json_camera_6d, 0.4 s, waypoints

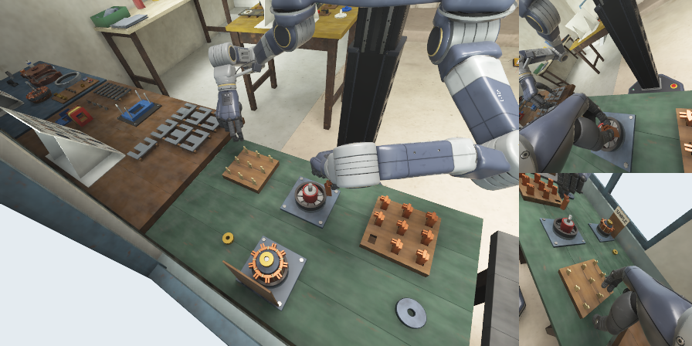R -68 -145 799, 17 62 77, -4 78 -62, 52, tips 15 14 124, 24 81 126, 6 80 125, -10 40 66, -21 39 59. L 191 24 607, 15 61 78, 10 77 -63, 0, tips 15 -36 124, 16 -56 125, 7 -45 63, -10 -43 56, -22 -42 51. Base. Camera 1441, -17 -62 -77
{"right": {"position": [-0.068, -0.145, 0.799], "rotation": [0.985, -0.074, -0.159, -0.041, 0.783, -0.620], "gripper": 0.052, "thumb": [0.015, 0.014, 0.124], "index": [0.024, 0.081, 0.126], "middle": [0.006, 0.080, 0.125], "ring": [-0.010, 0.040, 0.066], "little": [-0.021, 0.039, 0.059]}, "left": {"position": [0.191, 0.024, 0.607], "rotation": [0.983, -0.172, -0.060, 0.097, 0.772, -0.628], "gripper": 0.000, "thumb": [0.015, -0.036, 0.124], "index": [0.016, -0.056, 0.125], "middle": [0.007, -0.045, 0.063], "ring": [-0.010, -0.043, 0.056], "little": [-0.022, -0.042, 0.051]}, "base": [0.000, 0.000, 0.000]}

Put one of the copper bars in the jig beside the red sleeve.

{"right": {"position": [-0.068, -0.145, 0.799], "rotation": [0.985, -0.074, -0.159, -0.041, 0.783, -0.621], "gripper": 0.052, "thumb": [0.015, 0.015, 0.124], "index": [0.024, 0.081, 0.126], "middle": [0.006, 0.081, 0.125], "ring": [-0.010, 0.040, 0.066], "little": [-0.021, 0.039, 0.058]}, "left": {"position": [0.184, 0.017, 0.619], "rotation": [0.974, 0.029, -0.223, -0.159, 0.792, -0.589], "gripper": 0.000, "thumb": [0.016, -0.046, 0.121], "index": [0.018, -0.047, 0.122], "middle": [0.007, -0.045, 0.063], "ring": [-0.010, -0.043, 0.056], "little": [-0.022, -0.042, 0.051]}, "base": [0.000, 0.000, 0.000]}
